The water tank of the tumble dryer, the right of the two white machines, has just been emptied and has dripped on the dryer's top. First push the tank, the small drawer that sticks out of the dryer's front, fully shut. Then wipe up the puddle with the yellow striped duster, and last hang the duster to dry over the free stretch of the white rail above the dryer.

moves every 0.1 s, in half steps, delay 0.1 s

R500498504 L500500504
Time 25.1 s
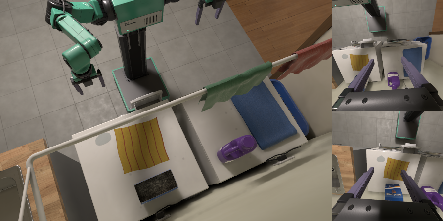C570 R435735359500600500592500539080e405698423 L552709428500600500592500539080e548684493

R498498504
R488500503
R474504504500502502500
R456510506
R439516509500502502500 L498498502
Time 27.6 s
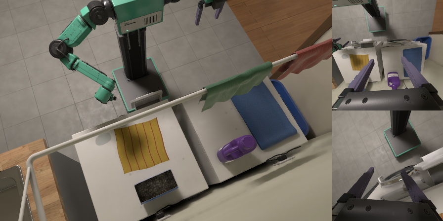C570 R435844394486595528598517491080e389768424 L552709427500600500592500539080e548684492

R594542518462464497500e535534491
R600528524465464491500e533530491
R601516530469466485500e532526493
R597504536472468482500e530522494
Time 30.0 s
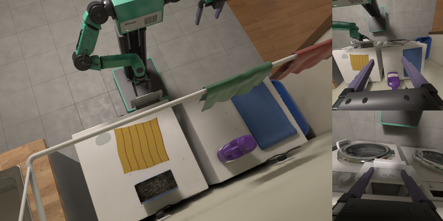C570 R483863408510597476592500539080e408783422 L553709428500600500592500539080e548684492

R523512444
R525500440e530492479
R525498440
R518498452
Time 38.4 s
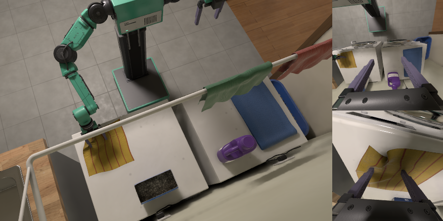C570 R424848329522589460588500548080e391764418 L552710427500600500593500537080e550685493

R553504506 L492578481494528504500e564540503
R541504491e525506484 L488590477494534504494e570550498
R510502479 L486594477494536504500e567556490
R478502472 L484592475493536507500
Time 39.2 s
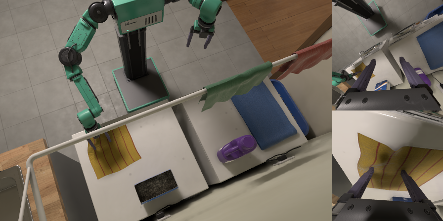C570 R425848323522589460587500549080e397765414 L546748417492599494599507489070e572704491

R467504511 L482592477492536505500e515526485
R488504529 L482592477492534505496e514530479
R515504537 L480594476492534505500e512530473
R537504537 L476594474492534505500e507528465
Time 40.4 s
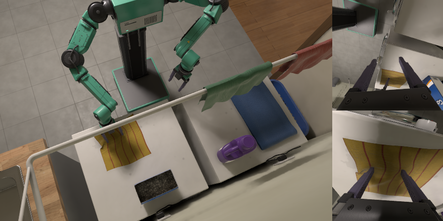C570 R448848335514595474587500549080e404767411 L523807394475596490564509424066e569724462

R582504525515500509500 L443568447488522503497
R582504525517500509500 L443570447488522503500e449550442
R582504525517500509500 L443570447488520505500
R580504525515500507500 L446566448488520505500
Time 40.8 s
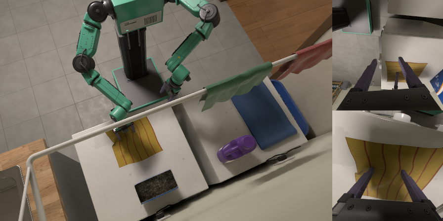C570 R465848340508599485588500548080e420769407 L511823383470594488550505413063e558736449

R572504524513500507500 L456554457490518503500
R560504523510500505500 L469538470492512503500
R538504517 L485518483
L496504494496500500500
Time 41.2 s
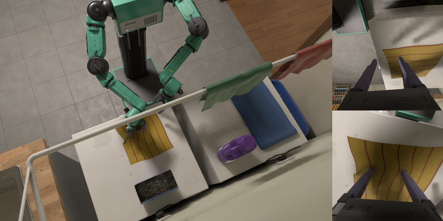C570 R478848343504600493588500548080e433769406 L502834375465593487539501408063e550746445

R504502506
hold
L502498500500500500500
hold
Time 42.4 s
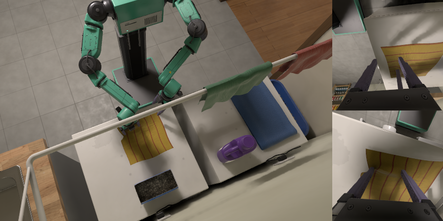C570 R463845347506600502581494558080e417766406 L501834374466593486539500408063e550746445

R496498504496418498495 L498506498500498500500
R504496502494410499500 L491518491500494500500
R502498504494410499496 L483528483500490500500
R500498504496410496500 L478530482500488500500
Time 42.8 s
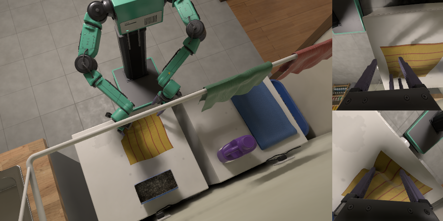C570 R461845347506600503533495594068e417766406 L500837372466593485542500409063e546749443

R498498502496410496496 L481528484498490500500
R500498502494410497500 L485528485498492500500
R500504504494424499500e506494496 L491528491500494500500
R500512504496450498500 L496522496500496500500
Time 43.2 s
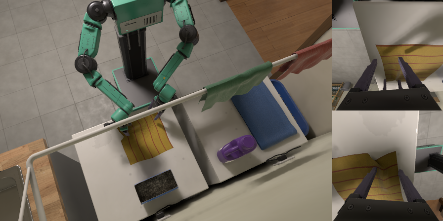C570 R461845347506600504467499594064e417765405 L496844368467593483548501412063e539755442

R502516502498474498500 L498520500
R500514504500490500500 L500518502
R500508504 L500514504
L502508506
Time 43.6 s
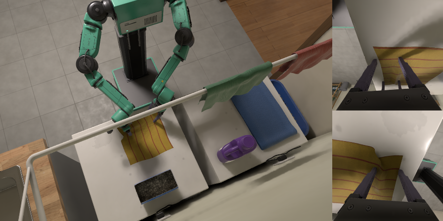C570 R461848348506600504451500587064e419765405 L495848367467593482549500413063e536758442

hold
hold
R500506502500500500490 L502506506502500500460
R500506502500500500490 L502506504502500500460
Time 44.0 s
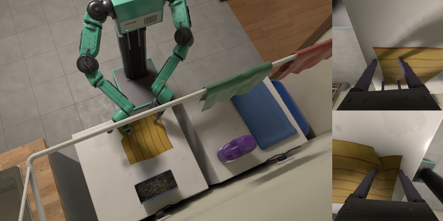C570 R461848348506600504451500587064e419765405 L495848367467593481549499413063e536758442

R500506502500500500490 L500506504502500500460
R500506502500502500490 L499506506502500500490
R500506502500502500490 L499506508502500500492
R500506502500500500490 L499506508502500500492
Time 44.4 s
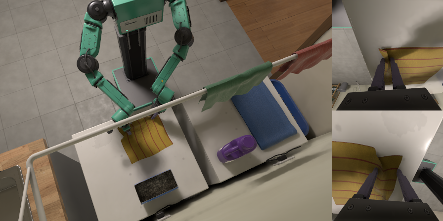C570 R461848348506600504451500587052e419765405 L496848367468593481549499413015e536758442

R500506502500500500490 L500506506502500500492
R500506502500500500490 Le490500497
R500506502500500500490
R500506502500502500490 L500506504502500500500
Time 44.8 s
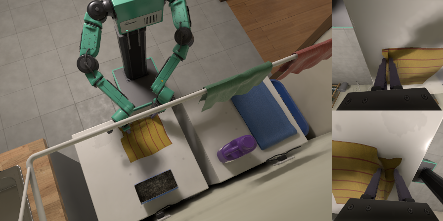C570 R461848348506600504450500587027e419765405 L495848367467593481549499413007e535757441

R498506502500502500490
R500506502500500500490
R498506502500500502491
R498506502500500502491
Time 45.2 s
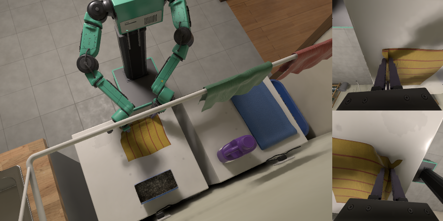C570 R461848347506600503450501587011e419765405 L495848367467593481549500413007e535757441

R498508504500502500495
R498508504502502500495
hold
L502506504
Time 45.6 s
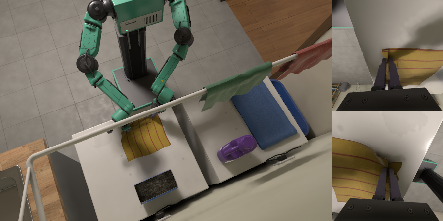C570 R462848347507600503451501587007e419765405 L495848367467593481549499413007e535757441

hold
R496508504 L502504504
R496500504e504494500 L502496504e498494500
R496486504e504478500 L500480504e496480500
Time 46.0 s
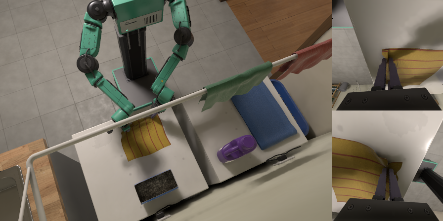C570 R462848347507600503451501587007e419765405 L495848367467593481549500413007e535757441

R498466504e504464500 L500460502500500500495e498464500
R499450506e500458500 L500446504e504454500
R501450508e502460500 L501450508e502458500
R500454506e506460500 L501454508e498462500
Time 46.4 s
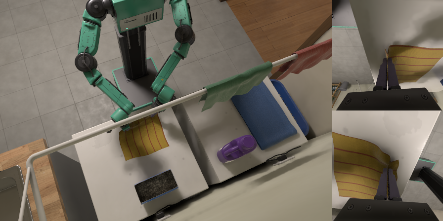C570 R461840347506600504451500587003e418756405 L495839367468593482549500413002e537747441

R500458504e508460499 L500458506e494464500
R500460502e508460499 L502460502e492464501
R500470502e512464499 L500470502e488472501
R500484502e512480501 L500484504e488486501
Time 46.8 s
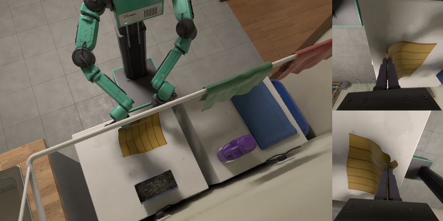C570 R461831347506600504451500587003e418747405 L496830367467593482549500413002e536739441

hold
hold
hold
hold
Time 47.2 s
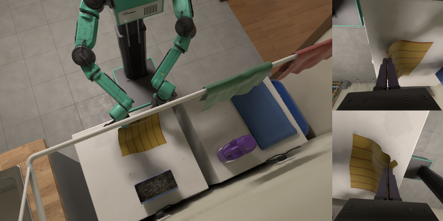C570 R461831347506600504451500587003e419747405 L495830367467593482549500413002e535738441

R502464504494502499500 L504464502496500498500
R504430504492502497500 L506432500494502495500
R506408503490502495500 L508410501491504493500
R506400501488504495500 L508402499489504493500e530430501
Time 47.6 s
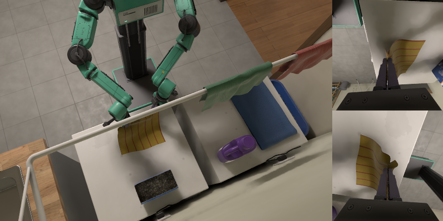C570 R462821347508600500452504588003e411743406 L496821366470593479548496412002e542729441

R508398499488504495500 L510398497489504493500
R508400499488504495500 L512398495489504491500
R510398499485502493500 L512398495487502491500e517432515
R510398501485502493500 L510398495485502491500
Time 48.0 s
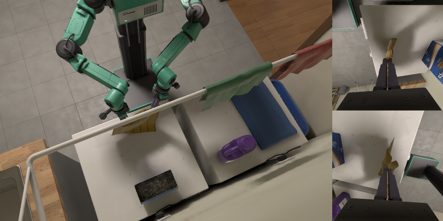C570 R463799347512599489455516588003e403736407 L498798365475593471545485412002e547713444

R510398501483504491500 L512400497483504489500
R510398501479504490500e475468508 L514400497481504488500
R512398501477502490500 L514398497477502486500
R512398501475502488500 L514400497475502486500e504440530
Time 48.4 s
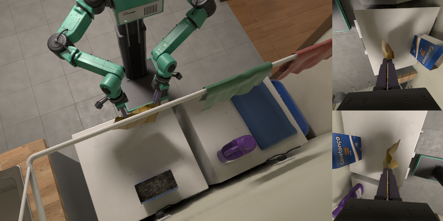C570 R465777346518595474459532585003e397729410 L501776363483590459541469414002e551699449

R514398501473502486500 L516402497475502484500
R514400501473502486500 L516402497475502484500
R514402501473504486500 L516402497473500484500
R514404501473504486500 L518402495471500484500e501460532
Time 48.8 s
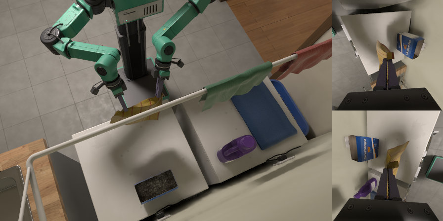C570 R468755346527585455465552578003e392726412 L504755362492581443535448422002e552688457

R516402501471502486500 L518404495471502484500e499462532
R516402501471502486500 L518404497473502484500
R514402501471502486500 L516402499473500484500
R514402499471500486500 L516402499471500486500
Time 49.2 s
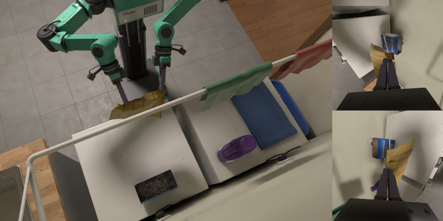C570 R471734345534570437473571565003e391723413 L507734360501568427527429435002e552681464

R516400499469500489500 L516402497469500489500e502478530
R518398499469500489500 L518400497469500489500
R518400499471500488500e505484494 L518400499471498486500
R516400499471500486500e509484493 L516400499471498488500
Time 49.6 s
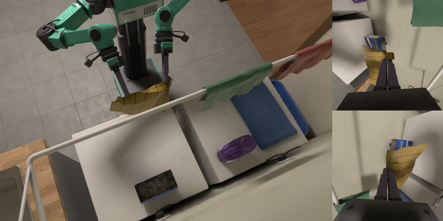C570 R474712344539551423480586547003e392720412 L511712359506550413520414452002e553676471

R516398499471500486500 L516398497471500488500
R516400499471500488500 L516398497471500488500
R518398497473500490500 L518400497471500488500e501492516
R518400497473500490500 L518400497473500488500e499492514
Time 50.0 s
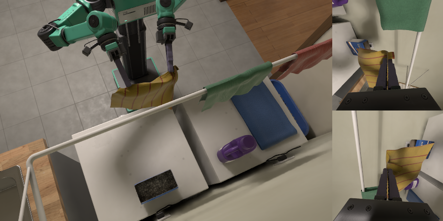C570 R478690343543530415488595528003e397718409 L514690358510530405512405472002e554674475

R516400499473500488500 L518398499473500490500e499494508
R516400499473498488500 L516398499473500490500e500496506
R516398499473500488500 L516400499473500488500e498498502
R516400499473500488500 L516400499473500488500e498500498
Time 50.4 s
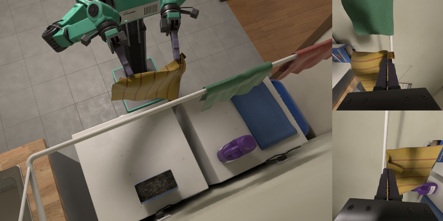C570 R481668342545510411496600509003e403714406 L517668357512510401504401491002e553673477

R516400499473500488500 L516400497473500488500e498500494
R516400499473500488500 L516400497473500488500e495500492
R518400499473500488500 L516400499473500490500e495504488
R516404499473500490500 L516402499473502490500e495506484
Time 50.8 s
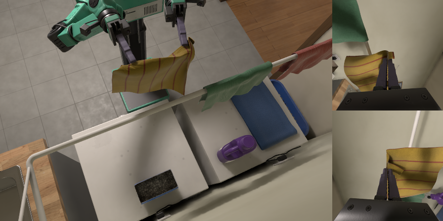C570 R484647341545489411505599490003e411708403 L521647355512489401495401510002e552672476

R512418501477500492500 L514418499477502492500e495504484
R508438501481500492500 L510440501481500494500e495504484
R504464502 L504466504e497504488
R500488504496500498500 L500488504496500498500e500504494
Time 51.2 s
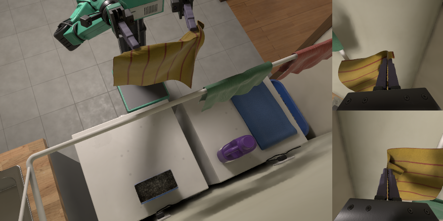C570 R487631340544473414510596475003e417705403 L524631354511474404490404525002e550673473

R498498504
hold
hold
hold
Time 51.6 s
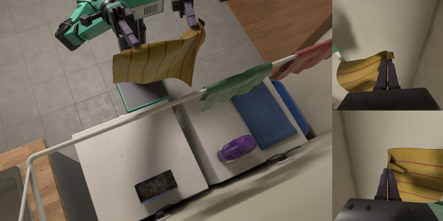C570 R487631340544472414511596474003e417705403 L523631354510474404489404525002e551673473

R502498506 L502498506
R502498506 L503496508
hold
hold
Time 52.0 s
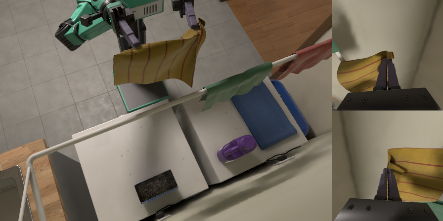C570 R487631340544472414511596474003e417705403 L524631355510474404489404525002e551673474

hold
R500498504
hold
hold
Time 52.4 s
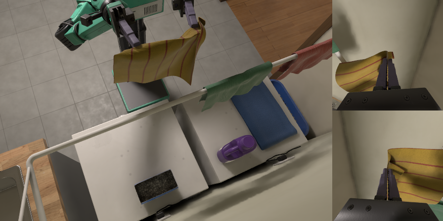C570 R487631340544472414511596474003e417705403 L524631355510474404489404525002e551673474

hold
hold
hold
hold
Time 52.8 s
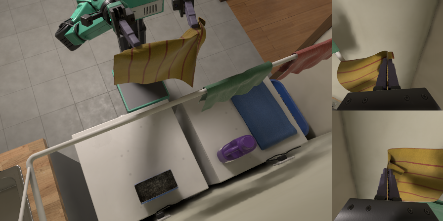C570 R487631340544472414511596474003e417705403 L524631355510474404489404525002e551673474

hold
hold
hold
hold
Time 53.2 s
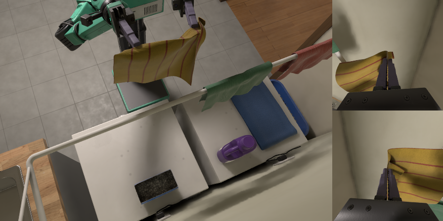C570 R487631340544472414511596474003e417705403 L524631355510474404489404525002e551673474

hold
hold
hold
hold
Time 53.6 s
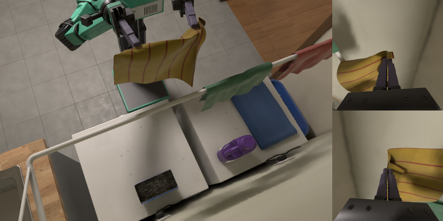C570 R487631340544472414511596474003e417705403 L524631355510474404489404525002e551673474

hold
hold
hold
hold
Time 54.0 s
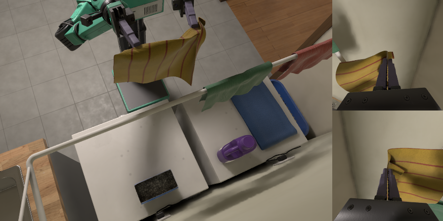C570 R487631340544472414511596474003e417705403 L524631355510474404489404525002e551673474

hold
hold
hold
hold
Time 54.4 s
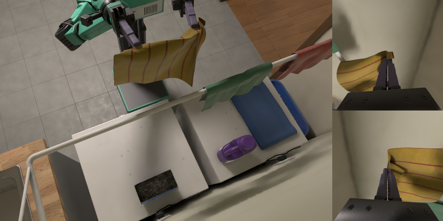C570 R487631340544472414511596474003e417705403 L524631355510474404489404525002e551673474

hold
hold
hold
hold
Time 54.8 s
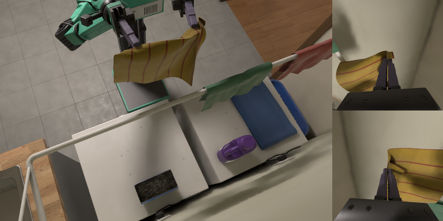C570 R487631340544472414511596474003e417705403 L524631355510474404489404525002e551673474

hold
hold
hold
hold
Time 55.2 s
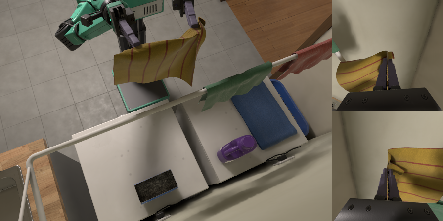C570 R487631340544472414511596474003e417705403 L524631355510474404489404525002e551673474

hold
hold
hold
hold
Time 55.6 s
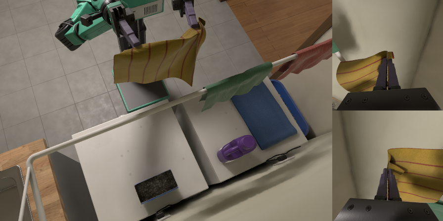C570 R487631340544472414511596474003e417705403 L524631355510474404489404525002e551673474

R512484477492500497500 L512484477492500497500
R524470450485500493500 L524470450483500493500
R530474431483500493500 L530474431481500494500
R532482425483500493500 L532482425483500493500
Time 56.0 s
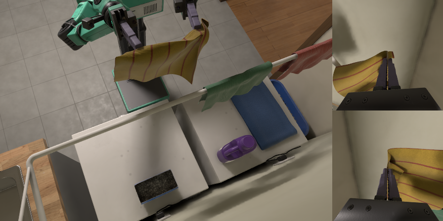C570 R490626333543465417514594468003e424705402 L526626348510467406486406532002e548678464

R530492431485500493500 L530492431485500493500
R526502446488500495500 L526502446488500495500
R519518460494500499500 L521520460494500499500
R515536469500500500500 L515538469500500500500
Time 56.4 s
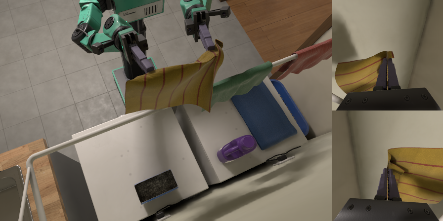C570 R497627317542457420517590460003e435706401 L533626332508459409483410540002e539689449

R512548475504500502500 L512552477504500504500
R506558475508500503500 L508560479508500505500
R490556481510500503500 L491556487510500503500
R471550488510500505500 L471552492510500503500
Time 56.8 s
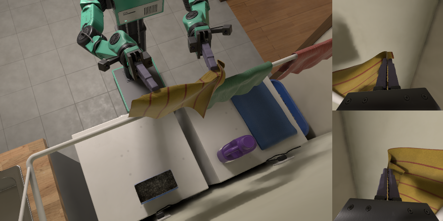C570 R499638311542461418515592464003e435711400 L535638325509463408485408536002e538695446

R452542496508500505500 L454542498510500503500
R438534501508500503500 L440536503508500503500
R436532503508500503500 L436532505508498503500e482490501
R442534507508500503500 L441532509508498503500e484486503
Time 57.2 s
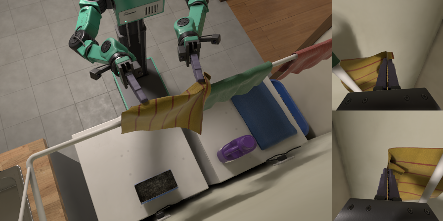C570 R488647309543468416513595471003e422715400 L525648324510470405488405529002e538693447

R455534520510500503500 L454534522510500505500e505484512
R469534533510500505500 L469536535510500505500e522482520
R483534540506500505500 L483536540508500503500
R491536537504500504500 L493540537506500503500
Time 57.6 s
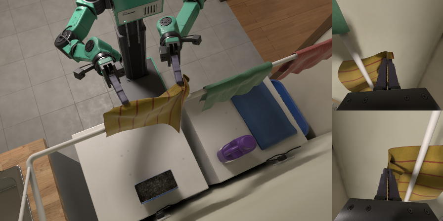C570 R478656313544475414510597477003e409719403 L514655328511477403490403522002e542689451

R496540522504500502500 L496540524
R497544508504500502500 L497544510502500502500
R498544500e484514505 L498544502
R500538500 L500540502502500500500
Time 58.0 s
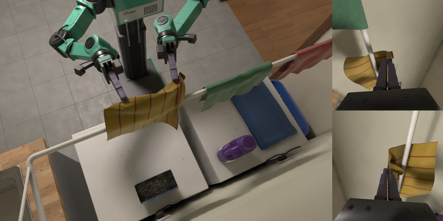C570 R477665317544478413508598480002e404723405 L513665332511479403492402520002e546691452

R500522504 L500522504502500500500
hold
hold
hold
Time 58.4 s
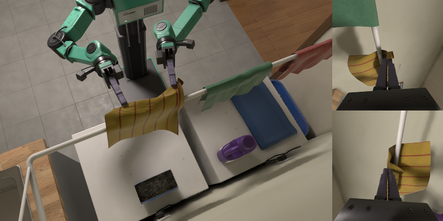C570 R477669316544478413508598480002e402724406 L513669332511480403492402519002e547691452

R502498506502500500500
hold
hold
hold
